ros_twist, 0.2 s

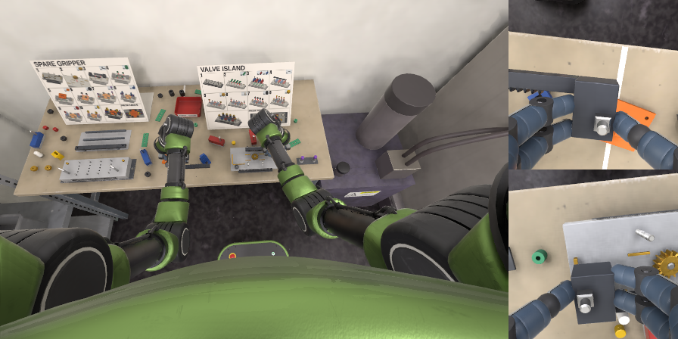R 538 -125 106, 2 3 -100, 2 100 3, 27, tips 0 -22 145, 12 23 146, -12 22 145. L 510 279 144, 0 1 -100, 0 100 1, 27, tips 0 23 144, 12 -22 146, -12 -22 147. Base. Head -4 67. Camera 95 -3 965, 39 -3 -92, -7 -100 0

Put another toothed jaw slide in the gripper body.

right_twist: {linear: {x: 0.004, y: 0.005, z: -0.017}, angular: {x: -0.02, y: -0.06, z: 0.00}}
right_gripper: {position: 0.012}
right_thumb: {thumb_x: 0.000, thumb_y: 0.000, thumb_z: 0.000}
right_index: {index_x: 0.000, index_y: 0.000, index_z: 0.000}
right_middle: {middle_x: 0.000, middle_y: 0.000, middle_z: 0.000}
left_twist: {linear: {x: -0.002, y: -0.001, z: 0.001}, angular: {x: 0.00, y: 0.00, z: 0.00}}
left_gripper: {position: 0.013}
left_thumb: {thumb_x: 0.000, thumb_y: 0.000, thumb_z: 0.000}
left_index: {index_x: 0.000, index_y: 0.000, index_z: 0.000}
left_middle: {middle_x: 0.000, middle_y: 0.000, middle_z: 0.000}
cmd_vel: {linear: {x: 0.000, y: 0.000}, angular: {z: 0.00}}
head: {pan: 0.00, tilt: 0.00}
